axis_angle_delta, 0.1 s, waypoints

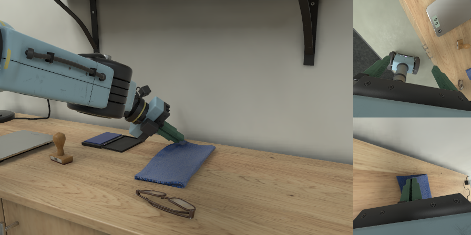R 541 -650 834, 2 -78 -62, -41 -57 71, 3. L 484 -47 1072, 0 0 -100, 0 -100 0, 110. Camera -372 -402 1142, 93 -25 -26, -26 -96 -2

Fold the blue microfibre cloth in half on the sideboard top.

right position: 0.6 -0.2 0.0; rotation: 0.40 -0.90 -0.18 0.6; gripper: 0.0
left position: 0.0 0.0 0.0
